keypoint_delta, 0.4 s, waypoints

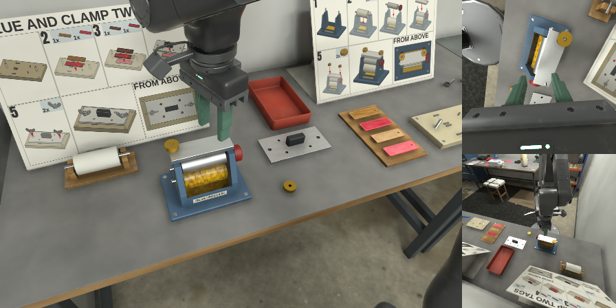R -21 360 410, 0 100 0, -66 0 75, 42. Base. Camera 535, 2 72 69, 100 -2 0

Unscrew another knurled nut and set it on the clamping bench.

R462499499475500488524500514 B500500500
